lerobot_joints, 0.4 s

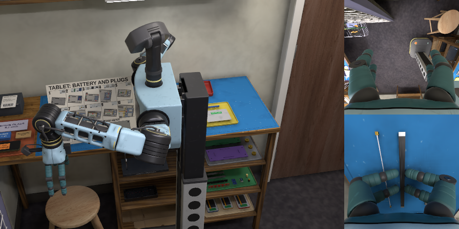R joints 75 119 -130 80 -66 40 34, 56 -667 844, 0 0 -100, -5 100 0, 10, tips 19 -13 109, 19 14 109, -19 13 109, -19 -13 109. L joints -1 121 20 96 124 -103 106, 387 409 1288, 0 0 -100, 0 -100 0, 112, tips 19 66 131, 19 -66 131, -19 -66 131, -19 66 131. Torso joints 788. Base. Camera 178 1414 2227, -11 -80 -59, -99 13 1
{"right_j1.pos": 74.6, "right_j2.pos": 119.1, "right_j3.pos": -130.0, "right_j4.pos": 79.8, "right_j5.pos": -65.5, "right_j6.pos": 40.4, "right_j7.pos": 33.6, "right_grip.pos": 9, "right_thumb_x.pos": 18.6, "right_thumb_y.pos": -12.6, "right_thumb_z.pos": 108.8, "right_index_x.pos": 18.6, "right_index_y.pos": 13.6, "right_index_z.pos": 108.9, "right_middle_x.pos": -18.6, "right_middle_y.pos": 13.1, "right_middle_z.pos": 108.9, "right_ring_x.pos": -18.6, "right_ring_y.pos": -12.8, "right_ring_z.pos": 108.8, "left_j1.pos": -0.8, "left_j2.pos": 120.7, "left_j3.pos": 20.2, "left_j4.pos": 96.0, "left_j5.pos": 123.6, "left_j6.pos": -103.2, "left_j7.pos": 105.8, "left_grip.pos": 100, "left_thumb_x.pos": 18.6, "left_thumb_y.pos": 66.1, "left_thumb_z.pos": 131.1, "left_index_x.pos": 18.6, "left_index_y.pos": -66.1, "left_index_z.pos": 131.0, "left_middle_x.pos": -18.6, "left_middle_y.pos": -66.1, "left_middle_z.pos": 131.0, "left_ring_x.pos": -18.6, "left_ring_y.pos": 66.1, "left_ring_z.pos": 131.0, "t1.pos": 788.1, "forward.pos": 0.0, "left.pos": 0.0, "turn_left.pos": 0.0}

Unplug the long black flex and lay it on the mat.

{"right_j1.pos": 73.2, "right_j2.pos": 120.1, "right_j3.pos": -128.1, "right_j4.pos": 81.0, "right_j5.pos": -66.1, "right_j6.pos": 41.1, "right_j7.pos": 34.1, "right_grip.pos": 9, "right_thumb_x.pos": 18.6, "right_thumb_y.pos": -12.2, "right_thumb_z.pos": 108.9, "right_index_x.pos": 18.6, "right_index_y.pos": 13.9, "right_index_z.pos": 109.3, "right_middle_x.pos": -18.6, "right_middle_y.pos": 13.8, "right_middle_z.pos": 109.4, "right_ring_x.pos": -18.6, "right_ring_y.pos": -12.4, "right_ring_z.pos": 108.6, "left_j1.pos": -0.8, "left_j2.pos": 120.7, "left_j3.pos": 20.2, "left_j4.pos": 96.0, "left_j5.pos": 123.6, "left_j6.pos": -103.2, "left_j7.pos": 105.8, "left_grip.pos": 100, "left_thumb_x.pos": 18.6, "left_thumb_y.pos": 66.1, "left_thumb_z.pos": 131.1, "left_index_x.pos": 18.6, "left_index_y.pos": -66.1, "left_index_z.pos": 131.0, "left_middle_x.pos": -18.6, "left_middle_y.pos": -66.1, "left_middle_z.pos": 131.0, "left_ring_x.pos": -18.6, "left_ring_y.pos": 66.1, "left_ring_z.pos": 131.0, "t1.pos": 788.0, "forward.pos": 0.0, "left.pos": 0.0, "turn_left.pos": 0.0}
